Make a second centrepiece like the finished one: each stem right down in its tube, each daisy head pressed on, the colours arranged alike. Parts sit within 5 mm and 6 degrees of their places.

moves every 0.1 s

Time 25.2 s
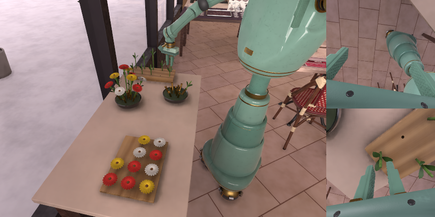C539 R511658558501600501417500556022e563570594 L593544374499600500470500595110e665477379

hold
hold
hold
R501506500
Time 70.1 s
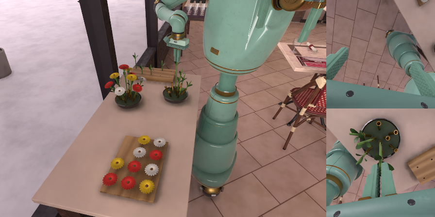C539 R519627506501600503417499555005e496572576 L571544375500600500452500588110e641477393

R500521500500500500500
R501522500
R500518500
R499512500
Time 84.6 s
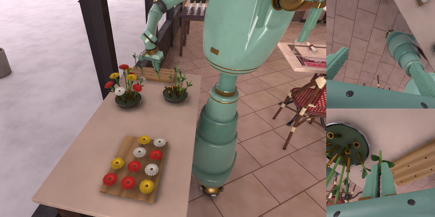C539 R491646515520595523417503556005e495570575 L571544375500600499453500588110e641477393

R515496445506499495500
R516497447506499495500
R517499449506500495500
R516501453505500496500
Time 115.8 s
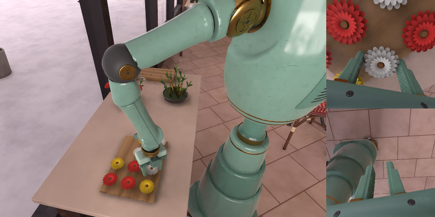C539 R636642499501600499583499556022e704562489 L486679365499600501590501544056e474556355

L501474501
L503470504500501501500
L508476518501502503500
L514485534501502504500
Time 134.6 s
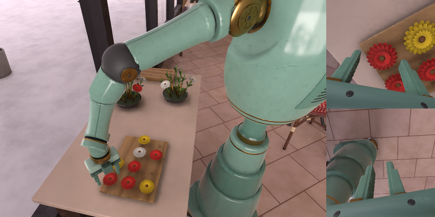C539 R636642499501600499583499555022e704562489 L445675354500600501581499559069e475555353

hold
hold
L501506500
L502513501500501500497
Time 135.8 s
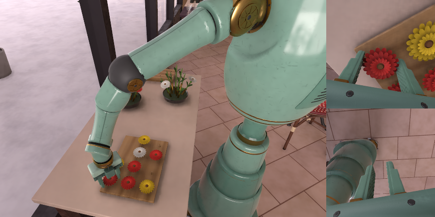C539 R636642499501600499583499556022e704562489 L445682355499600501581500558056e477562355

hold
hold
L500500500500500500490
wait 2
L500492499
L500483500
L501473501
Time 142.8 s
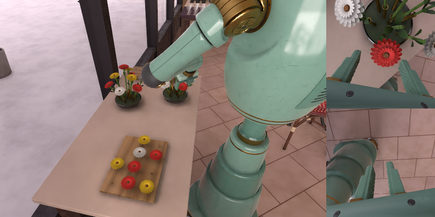C539 R636642500501600499583499556022e704562489 L525651478487591540590495543069e489589399

L472511454493500498500
L468515452492500497500
L467514452491500497500
L467513453492500497500
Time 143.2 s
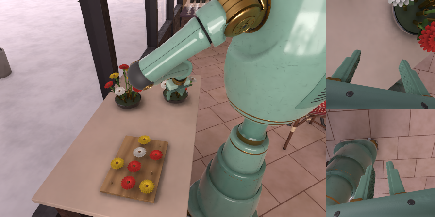C539 R636642499501600499583499556022e704562489 L512656459490595530590496543069e480580385

L467513453492500498500
L467514453492500498500
L467514454491500497500
L468513454491500497500
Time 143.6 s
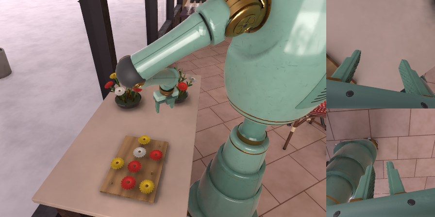C539 R636642499501600499583499556022e704562489 L498662440494598519590498543069e475571373

L468512453492500497500
L469512451492500498500
L468513449492500498500
L469514452493500498500
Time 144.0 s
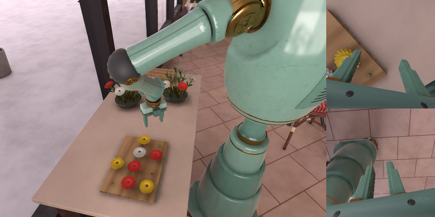C539 R636642499501600499583499556022e704562489 L485667420497600507590499543069e473562365

L471515456493500498500
L480516469
L489516482498500499500
L496510492
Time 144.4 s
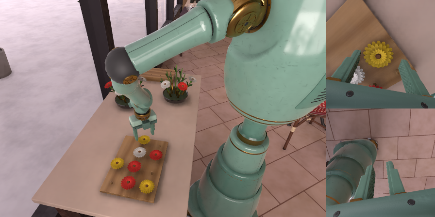C539 R636642499501600499583499556022e704562489 L476674406500600501590500543069e473561363

hold
L500500500
hold
L500501500
L501507501
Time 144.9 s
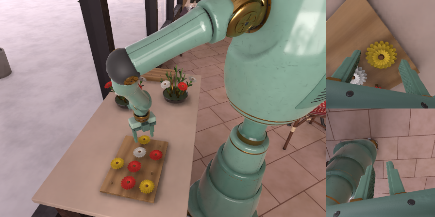C539 R636642499501600499583499556022e704562489 L476675406500600501590500543069e473562363

L501513501500500500497
L500516500500500500507
L499515500
L500509500
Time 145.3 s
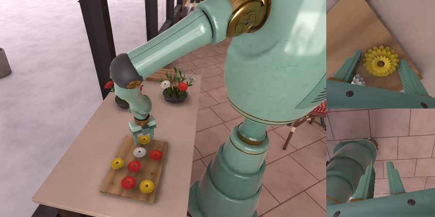C539 R636642500501600499583499556022e704562489 L476681406500600501590500543066e475566365

L500503500
hold
L500500499500500500483
hold
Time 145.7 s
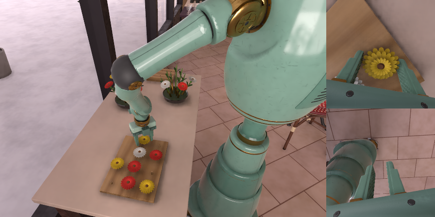C539 R636642500501600499583499556022e704562489 L476682406500600501590500543057e475567365

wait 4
L500499500500500500490
L500498500
L500492500
L501483502
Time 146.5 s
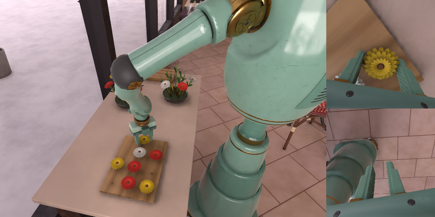C539 R636642500501600499583499556022e704562489 L476681406500600501590500543056e475566365

L507475512501500501500
L514471525502500501500e494487502
L521473537503500501500
L525477544503500501500
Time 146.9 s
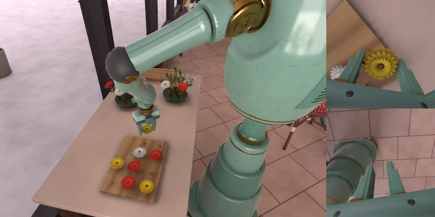C539 R636642499501600499583499556022e704562489 L481670415498600503590500544056e473562365

L528479548503500501500
L528480548503500501500
L527480547504500501500
L525480547504500501500
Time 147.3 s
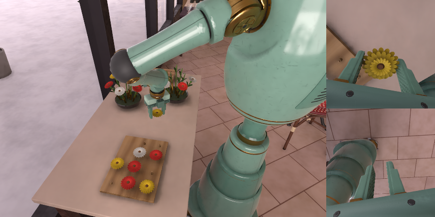C539 R636642500501600499583499556022e704562489 L492661434497600508590500544056e473567373

L525478548504500501500
L526478547504500501500
L526479547504500501500
L526480548504500502500
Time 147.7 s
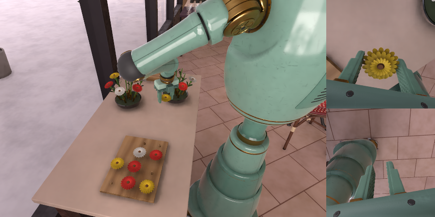C539 R636642500501600499583499556022e704562489 L503652454495599513590498544056e476573385

L525480548504500502500
L526478548504500501500e511507542
L527477548504500501500
L527477549504501501500
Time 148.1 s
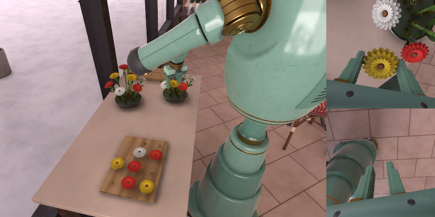C539 R636642500501600499583499556022e704562489 L513643474493598519590498544056e480577403

L526482547503501501500
L523488543503500501500
L515499531
L507507518
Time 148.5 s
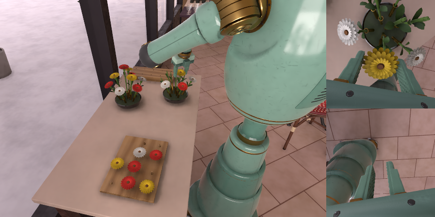C539 R636642500501600499583499556022e704562489 L523639492492597522590498543056e489578418

L502507507
hold
hold
hold
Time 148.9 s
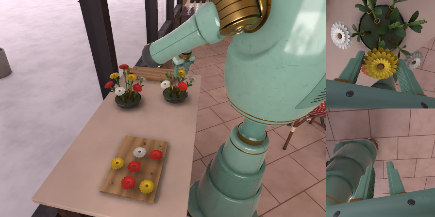C539 R636642500501600499583499556022e704562489 L523641494492597522590497543056e490579419

hold
hold
hold
L500500499
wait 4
L500500500
L500501500
L500502500
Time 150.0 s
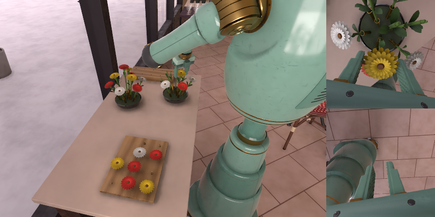C539 R636642500501600499583499556022e704562489 L523641494492597522590498543056e490579419

L500503500
L500504500
L500505501
L499506501
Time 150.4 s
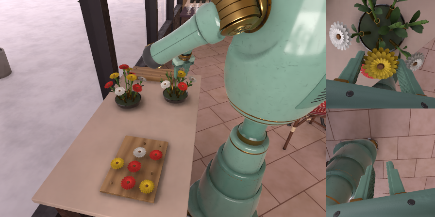C539 R636642499501600499583499556022e704562489 L523642494492597523590497543056e491580419

L499507500
L499508500
hold
L500504500
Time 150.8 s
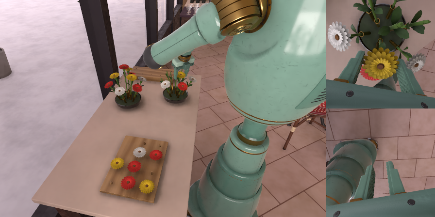C539 R636642499501600499583499556022e704562489 L523644494492597523590497543056e491581419

hold
hold
L500504500
L500506501
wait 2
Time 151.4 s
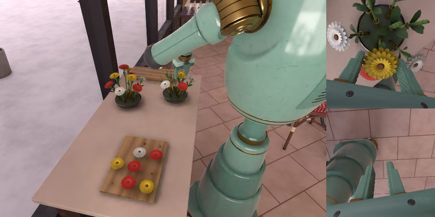C539 R636642499501600499583499556022e704562489 L523644494492597523590497543056e492581420

hold
L498505500499500500514
L498503499499500500513
L499501500500500500500
L500496499
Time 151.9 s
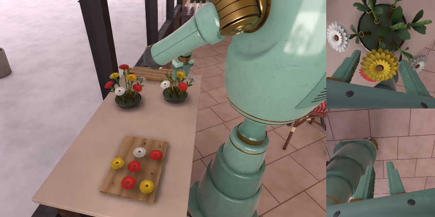C539 R636642500501600499583499555022e704562489 L523645494492597522590498543069e492581419

L501496499
L501495499
L502490499
L501482497
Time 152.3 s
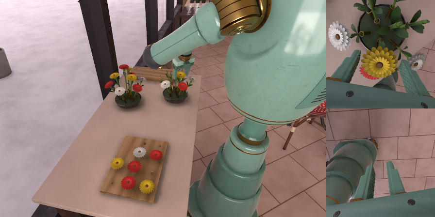C539 R636642500501600499583499556022e704562489 L523642494492597523590498543069e491580419

L495474493497500499500
L485471490495500498500
L476473488493500498500
L472478487492500498500
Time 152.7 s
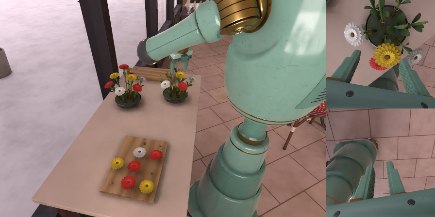C539 R636642500501600499583499556022e704562489 L518632490494598517590498543069e485574418

L475483489494500498500
L481488492
L490494496
hold
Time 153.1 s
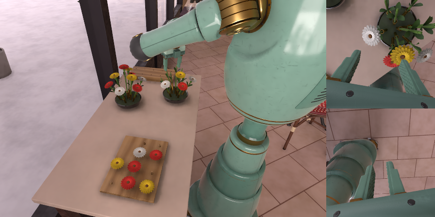C539 R636642499501600499583499556022e704562489 L510626487496599512590499543069e481570415

hold
hold
hold
hold
B502500501
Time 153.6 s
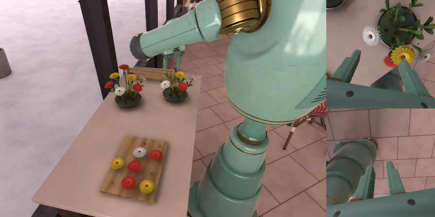C539 R636642500501600499583499556022e704562489 L510626487495599512590499543069e481570415

B505499502
B509497505
B513496507
B516495509
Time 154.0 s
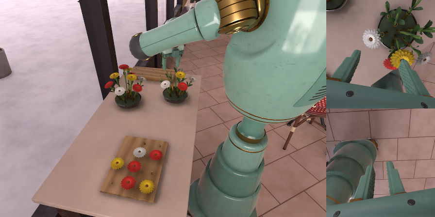C539 R634642503501600499582499557022e702562494 L508626489495599512590499544069e480570417

B520494511
B523493513
B526492514
B528491515
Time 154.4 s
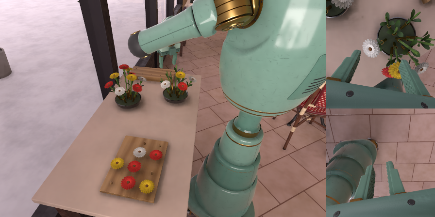C539 R629642514501600499580499559022e697562507 L504626496495599512588499548069e478570422

B529491516
B531491517
B532491518
B532491518
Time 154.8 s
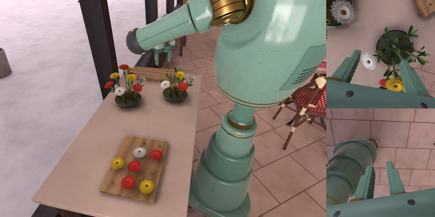C539 R621642528501600499577499563022e690562525 L497626504494599512586499552069e475570429

B532490518
B532490518
B531491517
B529492516
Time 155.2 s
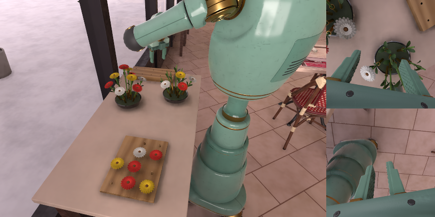C539 R612642543501600499574499567022e681562543 L490627512494599511583499556069e472570436

B528492515
B525492514
B522493513
B519494511
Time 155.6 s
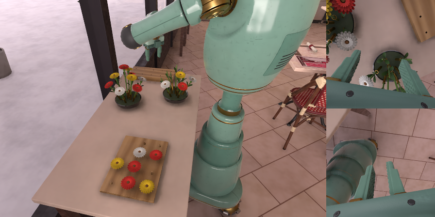C539 R604642554501600499571499570022e673562557 L483627519493599511580499560069e468570442

B516495508
B512496506
B508498505
B504499503
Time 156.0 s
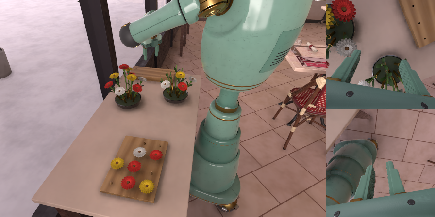C539 R600642560501600499570499572022e669562564 L480627522493599511579499561069e467570445

hold
hold
hold
hold
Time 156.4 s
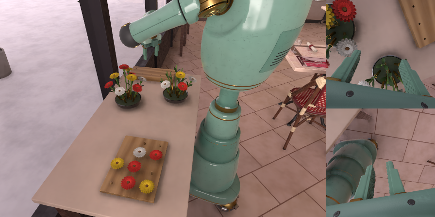C539 R600642560501600500570499572022e669562565 L480626522493599511579499561069e467570445

L500499499
L501495491
L502493482
L502500468499501500500
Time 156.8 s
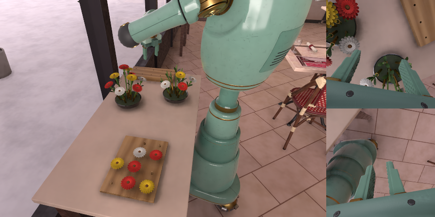C539 R600642560501600499570499572022e669562565 L480625518493599511579499561069e466569442

L503509456499502499500
L503515449499502499500
L503517446499502499500
L505518446498502499500
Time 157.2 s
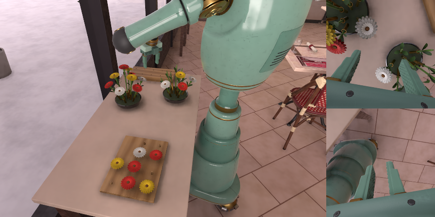C539 R600642560501600499570499572022e669562565 L482630498494599510581499559069e464568424

L507519448498502499500
L505519447498502499500
L502520444498502499500
L502519444
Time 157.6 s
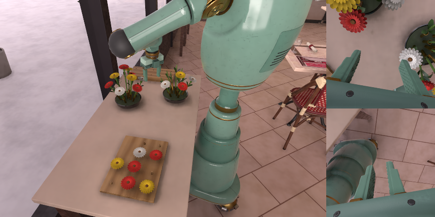C539 R600642560501600499570499572022e669562565 L483638476495600508582500557069e466563405

L504517447499502499500
L504517449498502499500
L504517449498502499500
L504518447499502499500
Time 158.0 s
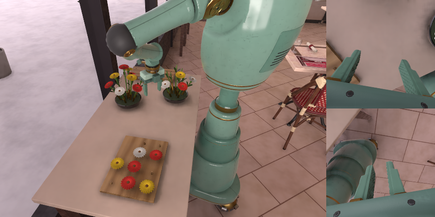C539 R600642560501600500570499572022e669562565 L485646454497600506584500554069e468554391

L504519445499502500500
L505520446499502500500
L506520447498502499500
L504520447498502499500
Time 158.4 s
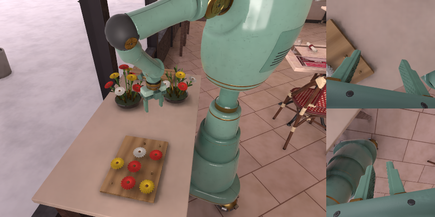C539 R600642560501600500570499572022e669562565 L487654432497600504586500552069e471546384

L503519446499502499500
L502518445499502499500
L503518445498502500500
L504517448498502500500
